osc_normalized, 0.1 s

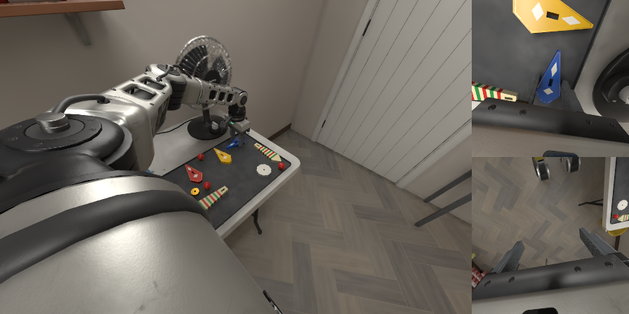R 385 -121 1138, 0 0 -100, 0 100 0, 110. L 484 499 766, 0 1 -100, 1 100 1, 43. Base. Head 49 46. Camera 94 61 1265, 46 52 -72, 75 -66 0

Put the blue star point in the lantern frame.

[0.000, 0.000, 0.000, 0.000, 0.000, 0.000, -1.00, -0.008, -0.002, 0.098, 0.000, 0.000, 0.000, 0.40, 0.000, 0.000, 0.000, 0.000, 0.000]
